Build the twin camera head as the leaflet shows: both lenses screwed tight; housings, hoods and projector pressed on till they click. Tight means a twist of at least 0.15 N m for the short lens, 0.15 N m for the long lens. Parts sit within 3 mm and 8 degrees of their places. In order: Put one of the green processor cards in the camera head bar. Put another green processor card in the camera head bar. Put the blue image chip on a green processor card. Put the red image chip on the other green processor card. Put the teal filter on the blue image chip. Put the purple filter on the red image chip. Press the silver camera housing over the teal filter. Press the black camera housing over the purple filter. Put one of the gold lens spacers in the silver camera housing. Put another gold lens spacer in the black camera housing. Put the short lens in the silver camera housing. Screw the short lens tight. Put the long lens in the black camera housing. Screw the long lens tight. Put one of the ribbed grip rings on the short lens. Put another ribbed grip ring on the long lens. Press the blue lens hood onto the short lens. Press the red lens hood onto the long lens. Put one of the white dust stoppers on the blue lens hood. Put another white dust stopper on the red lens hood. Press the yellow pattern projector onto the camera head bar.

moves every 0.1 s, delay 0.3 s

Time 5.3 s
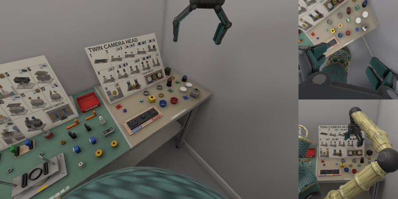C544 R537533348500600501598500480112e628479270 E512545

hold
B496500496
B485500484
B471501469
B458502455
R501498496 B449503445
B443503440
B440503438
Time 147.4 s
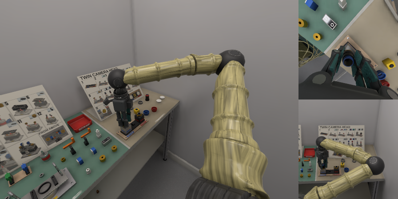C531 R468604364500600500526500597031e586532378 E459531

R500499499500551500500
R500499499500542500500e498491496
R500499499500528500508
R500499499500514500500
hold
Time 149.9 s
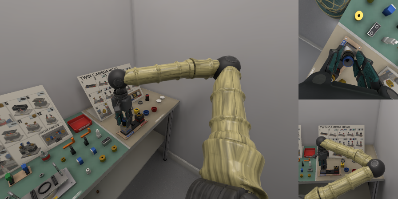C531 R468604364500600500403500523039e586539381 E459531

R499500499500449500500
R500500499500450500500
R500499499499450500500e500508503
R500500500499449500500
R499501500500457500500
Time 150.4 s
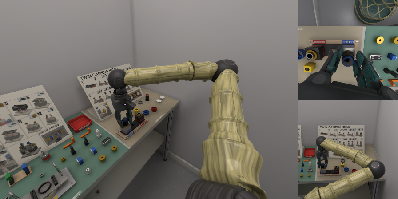C531 R468604364500600500419500441039e586543383 E459531

R500500499500476500500
R500499499
hold
hold
R499500500500501500490
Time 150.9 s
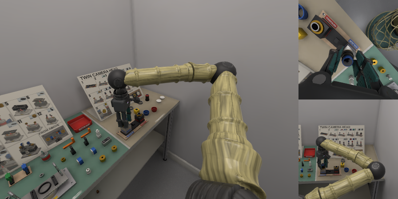C531 R468604364500600500484500401039e586546384 E459531

hold
R500500500500500500500
hold
R500500499500508500500
R500500499500528500500e500498499
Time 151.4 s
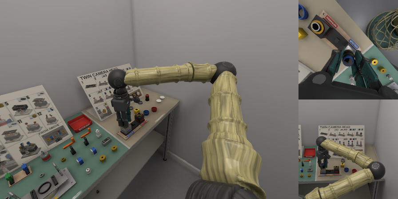C531 R468604364500600500484500401031e585546384 E459531

R500500499500544500500
R500500499501550500500e500497499
R500500499501552500500
R499500499500552500500
R499500499500552500500
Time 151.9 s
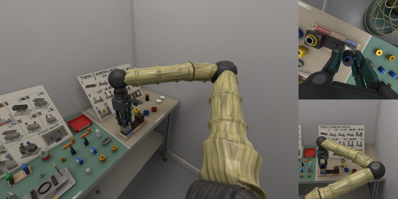C531 R468604364500600500442500419031e586544383 E459531

R499500499500552499500e499493498
R499500499501551499500
R499500499501551500500e500494498
R499500499501551500500
R500500499500552500500
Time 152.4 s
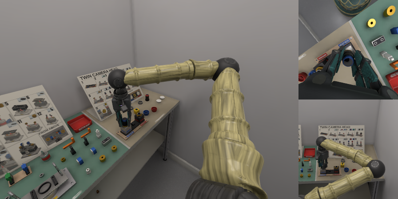C531 R468604364500600500400500502031e586541382 E459531

R499499499500552500500e500493497
R499499499501551500500
R499499499501551500500e499492497
R499499499501552500500
R500499499500552500500
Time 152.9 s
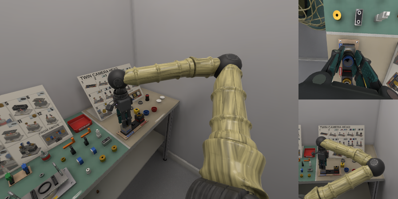C531 R468604364500600500437500578031e586537380 E459531

R500499499500551500500e500491496
R500499499501551500500
R499499499501552500500e499490496
R499499499501552500500
R499499499500551500500e499489495
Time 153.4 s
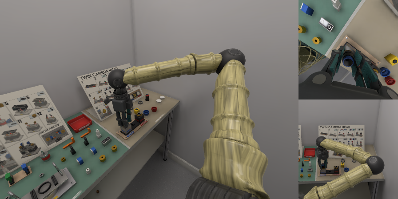C531 R468604364500600500537500593031e585531378 E459531

R499499499500546500500
R499499499500533500500e499493497
R499499499500519500508
R499499499500508500500
hold
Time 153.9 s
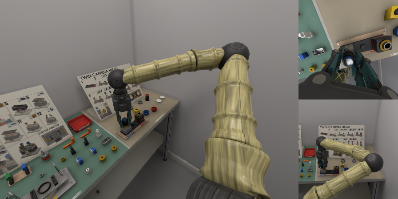C531 R468604364500600500596500529031e585525375 E459531

hold
R500500500500492500500
R500500500500472500500e502509504
R500500500500454500500
R500500500499447500500e502513506
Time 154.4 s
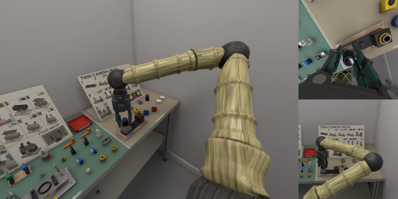C531 R467604364500600500598500519039e584524375 E459531

R500499499499447500500
R500500499500447500500e501513506
R500500499500447500500
R500501500499447500500
R499500500499447500500e501512505
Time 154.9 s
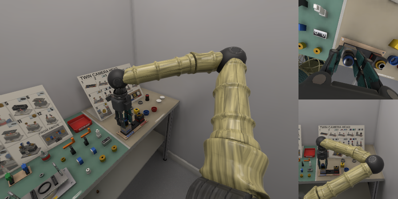C531 R468604364500600500558500582039e585529377 E459531

R499499500500447500500
R500500500500447500500
R500500499499447500500e501509504
R500500499499447500500
R500500500500447500500
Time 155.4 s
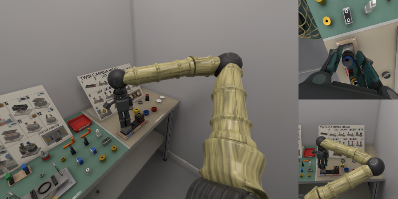C531 R468604364500600500454500589039e585535380 E459531

R500500500500448500500e501510503
R500499499500449500500
R500500500499449500500
R499500500499449500500e500509504
R499500499499450500500
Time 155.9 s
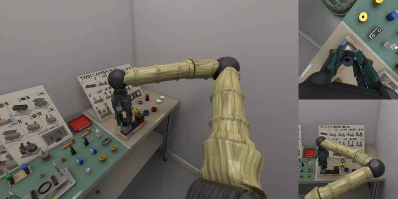C531 R468604364500600500402500520039e586540382 E459531

R500500500499450500500
R500500499500449500500
R500500499500449500500e500508503
R499500499499452500500
R500500500499469500500
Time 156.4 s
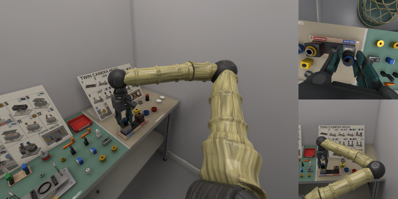C531 R468604364500600500426500432039e586544383 E459531

R500499500500488500500
hold
R499500500500500500500
hold
R500500499500500500490
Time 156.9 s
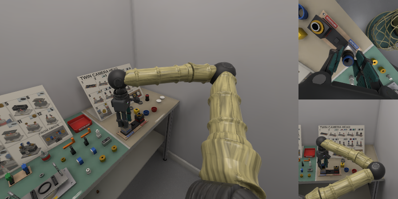C531 R468604364500600500484500401039e585546384 E459531

hold
hold
hold
hold
hold
R500499499500502500500
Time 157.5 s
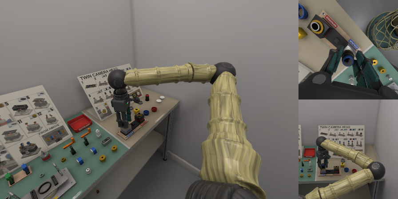C531 R468604364500600500484500401039e585546384 E459531

R500499499500519500500
R500499499500539500500
R500500499501550500500e501495498
R500500499501552500500
R500500499500552500500
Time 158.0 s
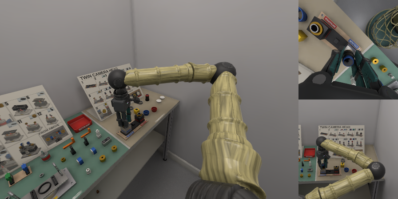C531 R468604364500600500473500404031e586546384 E459531

R500499499500551500500e500494498
R500499499500551500500
R500499499501552500500e499494498
R499499499501552499500
R499499499500551499500
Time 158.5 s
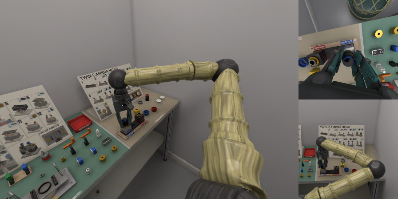C531 R468604364500600500406500466031e586542382 E459531

R500499499500551500500e500493497
R500500499501552500500
R500499499501552500500e500493497
R500499499501551500500
R500499499500551500500
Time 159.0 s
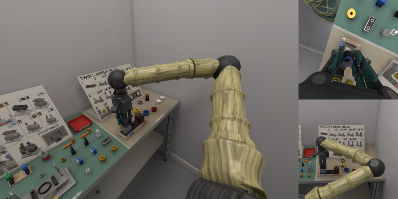C531 R468604364500600500418500558031e586538381 E459531

R500499499500552500500e499491496
R500499499500552500500
R500499499500551500500e498491496
R500499499501551499500
R500499499501552499500e498490496
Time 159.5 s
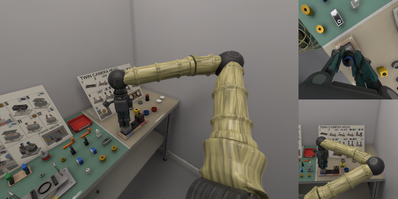C531 R468604364500600500501500600031e586533379 E459531

R500499499500552500500
R500499499500550501500e499490495
R500499499500538500500
R499499499500524500508
R499499499500512500500
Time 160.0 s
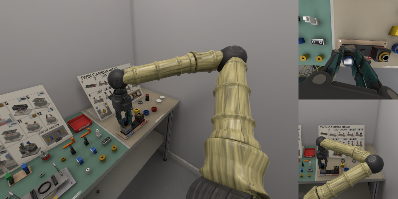C531 R468604364500600500583500556031e585527376 E459531

hold
R500500500
R500500500500497500500
R500500500500480500500e500507503
R500499499500460500500
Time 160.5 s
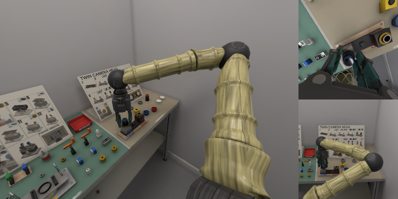C531 R468604364500600500598500518039e585524375 E459531

R500500500500449500500e501514506
R500500500500447500500
R500500500499447499500e500514507
R499500499499447500500
R499500499500447500500
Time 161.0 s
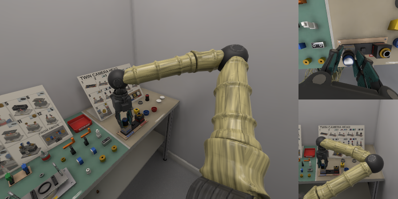C531 R468604364500600500578500563039e585528377 E459531

R500500500500447500500e501509504
R500500499500447500500
R500500500499447500500e501511504
R500499500499447500500
R500500500499447500500
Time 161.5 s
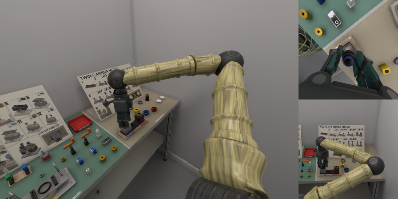C531 R468604364500600500490500599039e585534380 E459531

R499500499500447500500e500509504
R500500499500448500500
R500500500500449500500
R500500500499449500500e500509503
R499500499499449500500
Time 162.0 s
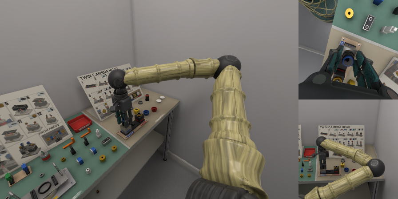C531 R468604364500600500411500546039e586539381 E459531

R500500500499449500500
R500499500500450500500
R500500499500450500500e500508503
R500500499499449500500
R500500500499449500500
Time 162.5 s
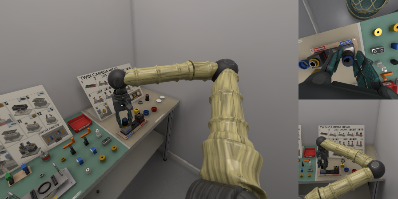C531 R468604364500600500411500454039e586543383 E459531

R499499500500461501500
R499500499500481500500
R500500499500495500490
hold
hold
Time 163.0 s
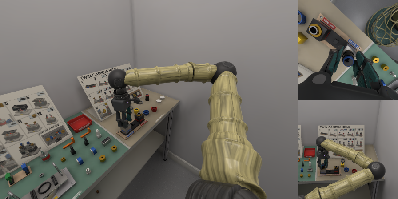C531 R468604364500600500480500402039e586546384 E459531

hold
R500500499500512500500e499503501
R500500499500533500500
R500500499500548500500
R500500499500553499500e500493498
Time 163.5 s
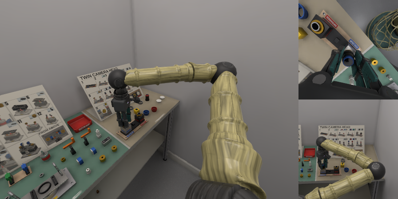C531 R468604364500600500484500401032e586546384 E459531

R500500499500553499500
R500500499501553500500e499494498
R500500499501553500500
R500500499500553499500
R500500499500553499500e499492497
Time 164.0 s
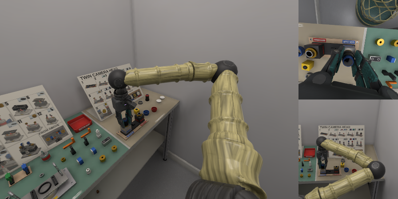C531 R468604364500600500423500436032e586543383 E459531

R500500499501553500500
R500500499501553500500e499493497
R500500499501553499500
R499500499500553500500e498491497
R499500499500553500500
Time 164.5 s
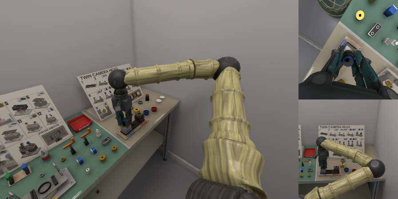C531 R468604364499600500408499538032e586539381 E459531

R500500499500553500500e499492497
R500500499501553499500
R500500499501551500500e499492497
R499500499500548500500
R499500499500545500500e499493497
